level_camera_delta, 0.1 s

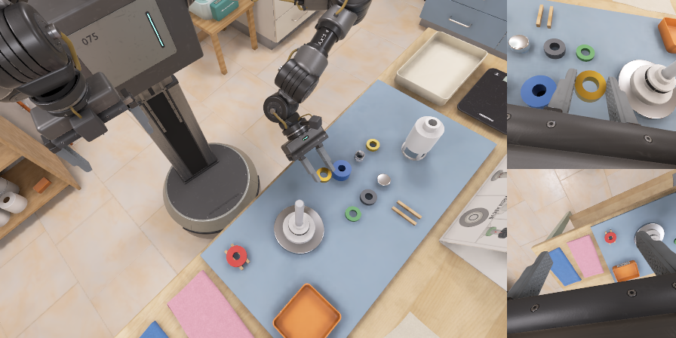R -290 410 273, 0 100 0, 82 0 57, 110. L 96 732 354, 48 55 -68, -82 0 -58, 38. Base. Camera 840, -11 88 45, 99 12 0

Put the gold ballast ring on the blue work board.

R500500500 L500534501499500500497 B500500500
